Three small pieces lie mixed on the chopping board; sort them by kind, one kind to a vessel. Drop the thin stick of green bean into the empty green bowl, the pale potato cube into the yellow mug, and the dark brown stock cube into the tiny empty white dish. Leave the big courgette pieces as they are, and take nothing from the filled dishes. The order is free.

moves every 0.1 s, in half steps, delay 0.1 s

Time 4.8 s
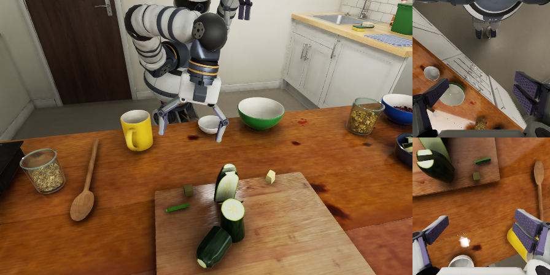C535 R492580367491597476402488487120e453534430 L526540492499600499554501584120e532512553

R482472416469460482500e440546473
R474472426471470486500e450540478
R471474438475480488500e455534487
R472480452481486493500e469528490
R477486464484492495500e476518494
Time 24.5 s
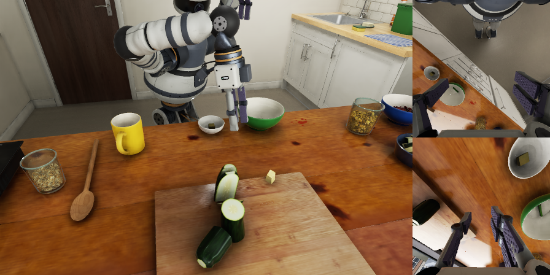C535 R522580387520596482542508590040e452542425 L526540492500600500554501584120e532512553

R547506415492536475500
R545510415494536475500
R542514421494532475500
R535514436495524482500
R525512456495516488500
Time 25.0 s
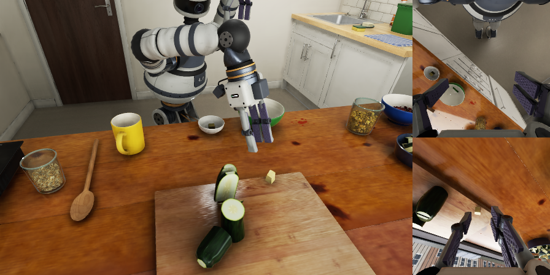C535 R533583368531591472566500575040e463545425 L526540492500600500554501584120e532512553

R514506477
hold
hold
hold
hold
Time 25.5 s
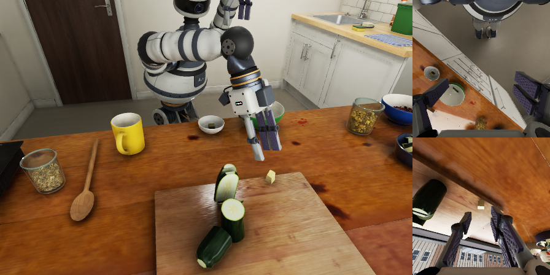C535 R534583366532590470568500573040e465546425 L526540492499600500554501584120e532512553

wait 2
R504512494
R511526491500502500500
R517546483500506500500
R522554480500508500500e527532494 Le502500500
R519554481
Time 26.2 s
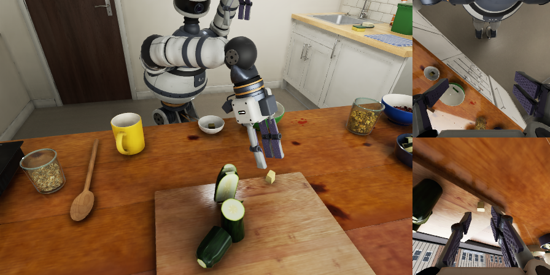C535 R537591363531590469570500571040e469549425 L526540492500600500554501584120e532512553

R515544487
R509528491
R504514494
hold
R500502500
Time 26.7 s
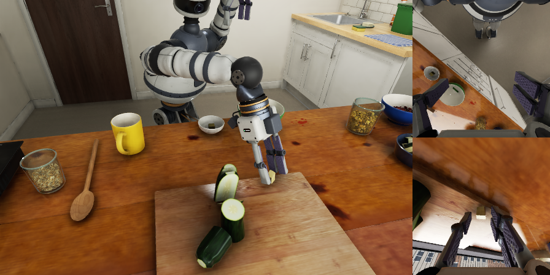C535 R539597361531590469571500571040e472553424 L526540492499600500554501584120e532512553

hold
R500500500500502500473
R500500500
hold
hold
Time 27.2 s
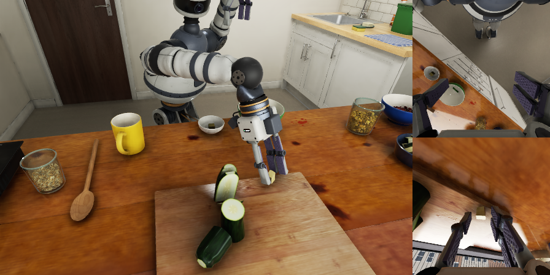C535 R539597361530590469571500570040e472553424 L526540492499600500554501584120e532512552

hold
hold
hold
hold
R500500500500500500494
hold
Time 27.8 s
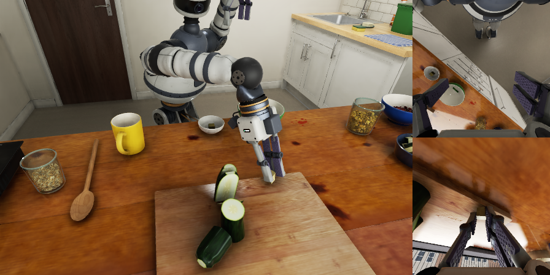C535 R539597361531590469571500570018e472553424 L526540492499600500554501584120e532512552

hold
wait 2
Re503482508
Re505474512
R500500500e513468515
Re515470517
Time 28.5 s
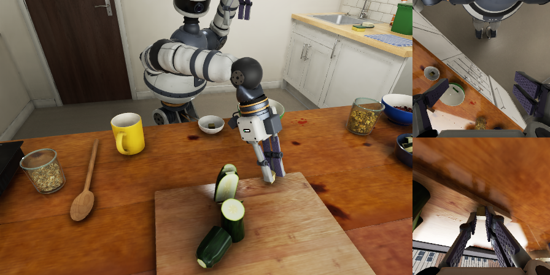C535 R539597361531590469571500570017e473549426 L526540492499600500554501584120e532512552

R500500500500500500500e517470517
Re517474517
Re521476518
Re525478520
Re524480522
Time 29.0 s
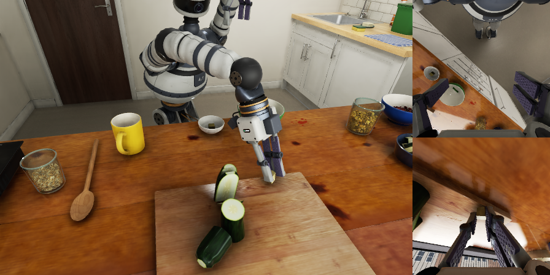C535 R539597361531590469571500570017e477543430 L526540492500600500554500584120e532511553

Re527486520 Le500502500
Re530488522
Re534490523
Re531494520
Re534496523
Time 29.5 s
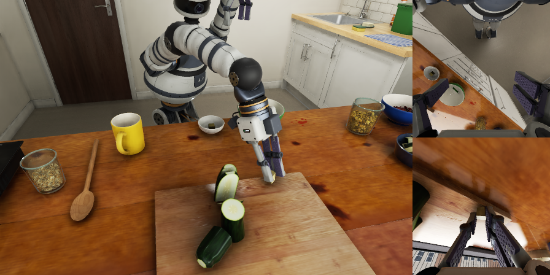C535 R539597361531590469571500570017e484540435 L526540492500600500554501584120e532512553

R500502500e532500523
Re533504519
R500500500e533506519
Re533510517
Re531512514
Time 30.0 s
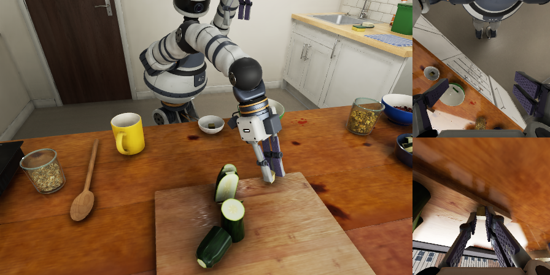C535 R539597361531590469571500570017e491542439 L526540492499600500554501584120e532512552

Re531518514 Le500502498
R500498500e529518516
R498488502e515506509
R494476506e505492508
R485450509502500504500
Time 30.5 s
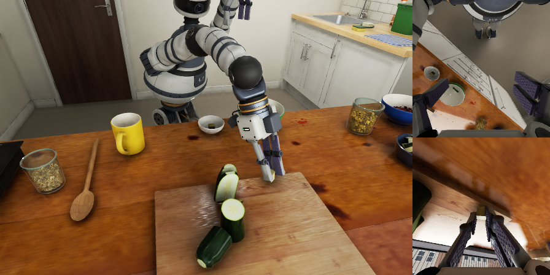C535 R538595361531590469571500570017e496543442 L526540492500600500554501584120e532512553

R475430514503502508500
R467400518503502510500
R452398524505504512500
R433410531507504515500
R415428536511504517500
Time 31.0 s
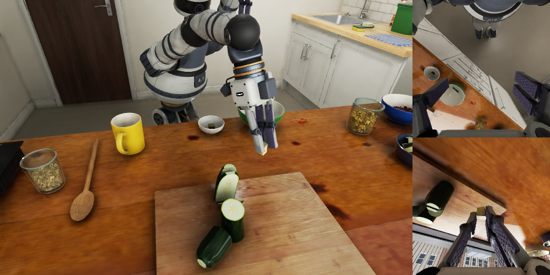C535 R527573367522593471572504569017e492535444 L526540492499600500554501584120e532512552

R401448541511502517500
R392464544511502519500e487448541
R388480546511504519500
R386488546509504519500
R384496545509504519500
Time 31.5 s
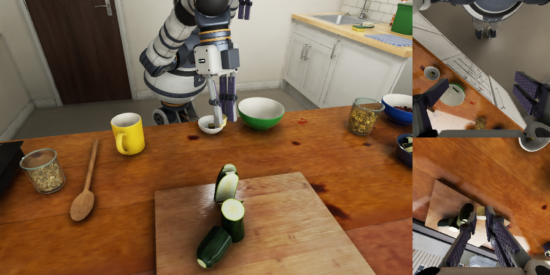C535 R502566377509597477573509568017e488523455 L526540492499600500554500584120e532512552

R384498545509504517500
R384498545511504519500e488474531
R384500545511504519500e502488524
R384498545511502519500e519502517
R384500545511502517500e523510510
